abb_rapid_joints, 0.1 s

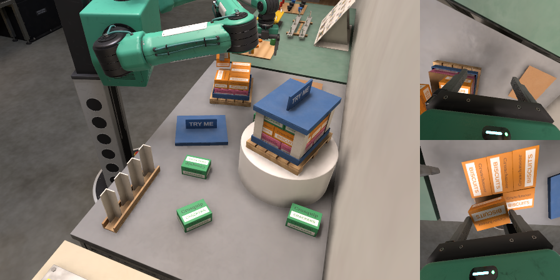R joints 102 3 -93 104 -78 85 -74, 420 116 174, -1 0 -100, -10 -99 0, 87. L joints 96 41 -94 99 94 -89 -37, 601 196 145, 0 1 -100, 100 -10 0, 103. Torso joints 591. Base. Camera 415 -1155 778, -3 75 -66, 100 4 0
T_ROB_R: MoveAbsJ [102.0,3.0,-93.0,103.8,-78.3,84.9,-74.1], vmax, fine, tool0;
T_ROB_R: g_MoveTo 87.1;
T_ROB_L: MoveAbsJ [95.7,41.0,-94.0,99.5,93.5,-89.3,-37.3], vmax, fine, tool0;
T_ROB_L: g_MoveTo 103.4;
Set_torso [590.8];
Set_base [0.0,0.0,0.0];

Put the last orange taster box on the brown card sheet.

T_ROB_R: MoveAbsJ [102.0,3.0,-93.0,103.8,-78.3,84.8,-72.6], vmax, fine, tool0;
T_ROB_R: g_MoveTo 78.4;
Set_base [0.0,-0.1,0.0];
